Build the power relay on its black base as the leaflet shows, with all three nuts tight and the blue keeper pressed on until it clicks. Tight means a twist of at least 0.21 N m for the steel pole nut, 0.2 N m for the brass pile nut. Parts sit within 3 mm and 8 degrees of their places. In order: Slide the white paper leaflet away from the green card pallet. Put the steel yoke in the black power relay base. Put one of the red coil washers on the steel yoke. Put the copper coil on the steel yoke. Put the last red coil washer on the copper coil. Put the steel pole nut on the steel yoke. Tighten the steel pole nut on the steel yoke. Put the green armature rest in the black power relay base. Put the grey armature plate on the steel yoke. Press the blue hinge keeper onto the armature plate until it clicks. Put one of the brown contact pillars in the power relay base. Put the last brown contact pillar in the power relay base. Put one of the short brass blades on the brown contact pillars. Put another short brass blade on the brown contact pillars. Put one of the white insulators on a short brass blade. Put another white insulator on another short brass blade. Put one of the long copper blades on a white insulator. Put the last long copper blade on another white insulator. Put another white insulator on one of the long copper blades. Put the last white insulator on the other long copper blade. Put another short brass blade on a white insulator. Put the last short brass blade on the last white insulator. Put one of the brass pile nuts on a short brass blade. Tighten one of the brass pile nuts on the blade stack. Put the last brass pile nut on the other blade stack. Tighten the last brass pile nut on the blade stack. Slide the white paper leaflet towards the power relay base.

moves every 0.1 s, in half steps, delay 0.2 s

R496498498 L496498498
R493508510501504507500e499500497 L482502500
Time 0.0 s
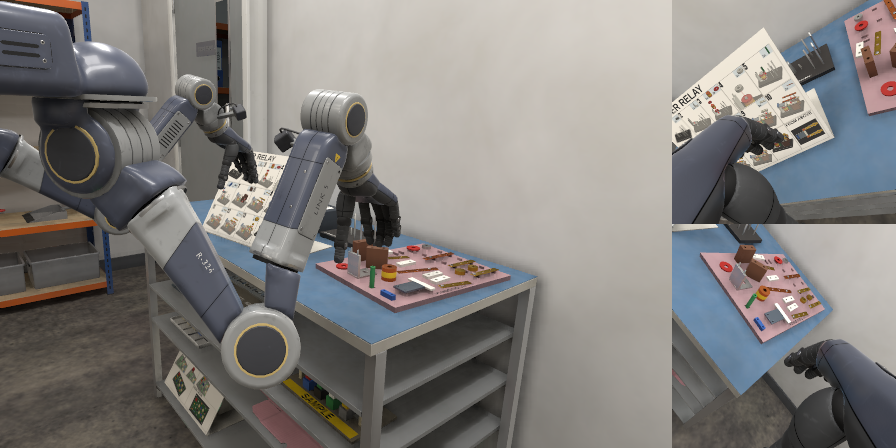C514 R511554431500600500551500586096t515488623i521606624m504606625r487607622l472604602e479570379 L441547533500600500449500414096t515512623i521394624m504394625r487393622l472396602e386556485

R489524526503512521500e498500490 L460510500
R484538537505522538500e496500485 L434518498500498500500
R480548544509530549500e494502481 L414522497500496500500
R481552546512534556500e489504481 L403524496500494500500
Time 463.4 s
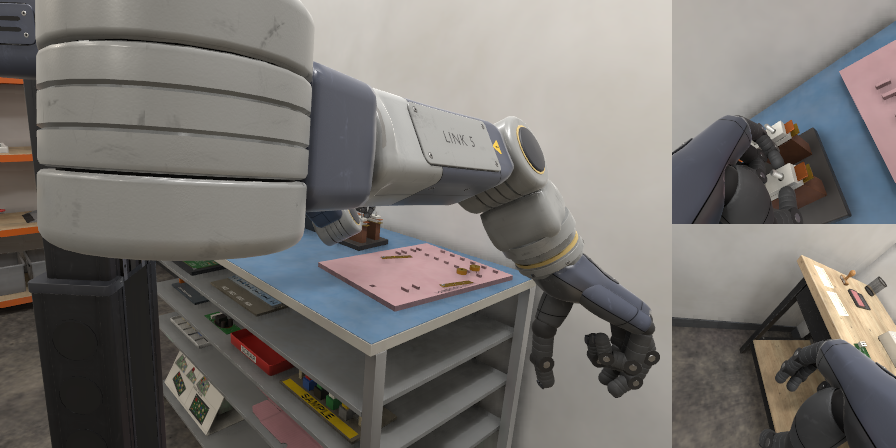C514 R563562353501600500600499497049t515514625i524579626m506578625r490540566l479540560e485501293 L522585595503600504431505427012t517472606i518435607m507455562r490457555l478458551e502563506

L497486499m500501508r500502507l501502506
L497466499m500501507r500500505l500501503
L498442497500502500500i500499500m500500505r500501503l501502504
L497422492500508500500r500500502l501501503
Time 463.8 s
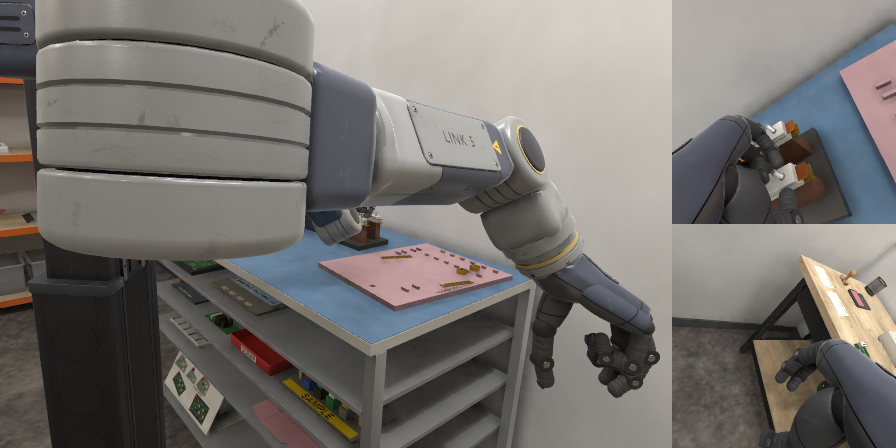C514 R563562353501600499600499497049t515514625i524579626m506578625r490540566l479540560e485501293 L522583595503600504431505427012t517473606i517434608m507456569r490459560l478460555e502562507

L505412475500512500500m500500502r500500502l501501503
L518414452500516500500r500500502e527472504
L530432427498518501500r500500502l500500501
L536458406498520501500
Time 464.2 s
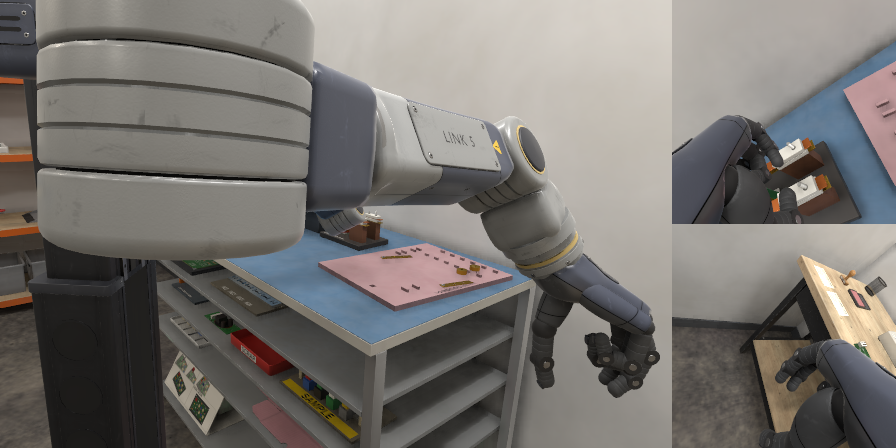C514 R563562353501600499600499497049t515514625i524579626m506578625r490540566l479540560e485501293 L523566592503600504427505432013t517473606i517433608m507457573r490459563l479461559e506556510

L538482395498520501500r500500502
L537494393497522502500r500501501
L536498392497522502500r500501501
L537498393497524499500
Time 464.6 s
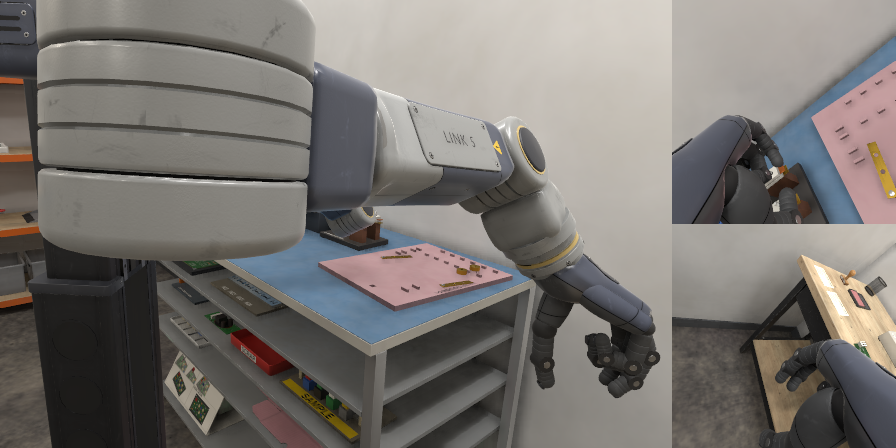C514 R563562352500600500600499497049t515514625i524579626m506578625r490540566l479540560e485501293 L532558568503600503416504446013t517473606i517433608m507457574r490459566l479461559e510559500

L540498394497524499500
L540498394497524502500
L540500394497524502500e505516443
L541500393498524501500e509512438
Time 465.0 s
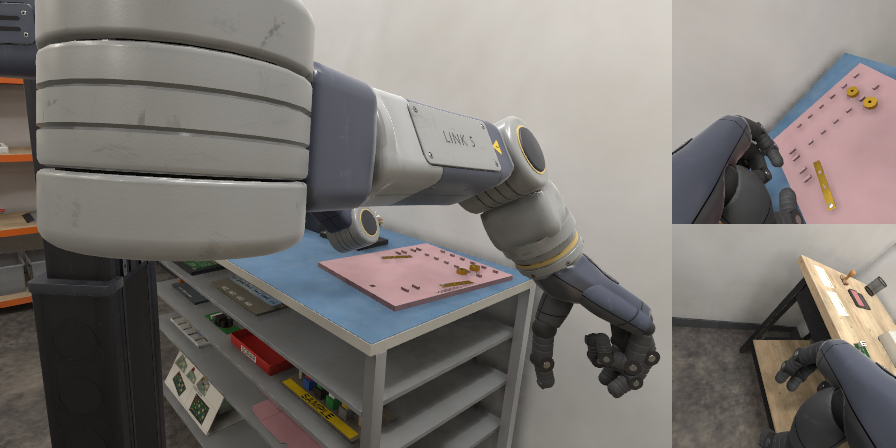C514 R563562353501600500600499497049t515514625i524579626m506578625r490540566l479540560e485501293 L540558547503600502409503459013t517473606i517433608m507457574r490460566l479461559e511565488

L538500395498522501500e530494415
L534500400498522501500e538478399
L533500403498522501500e524480407
L532498401498520501500e504494423
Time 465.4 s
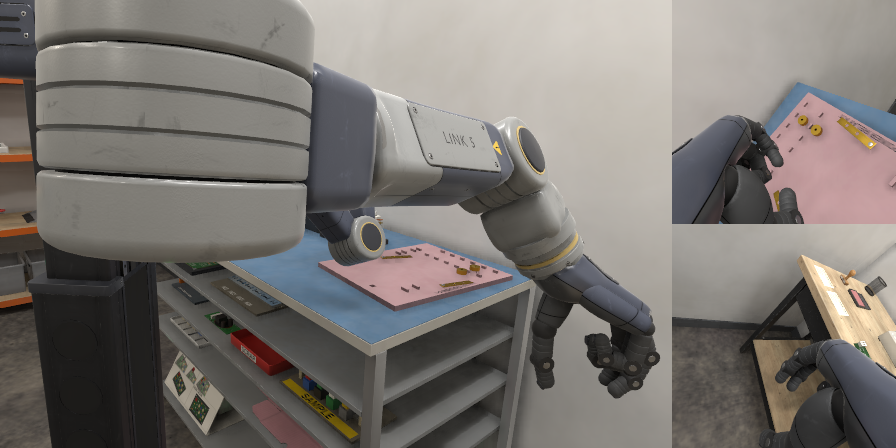C514 R563562352501600499600499497049t515514625i524579626m506578625r490540566l479540560e485501293 L549558521502600501402502478013t517473606i517433608m507457574r490460566l479461559e516564470

L535498397498520501500e488504436
L535500397498518501500e481508443
L534502403498516501500e475510449
L530506412498514501500e477510458
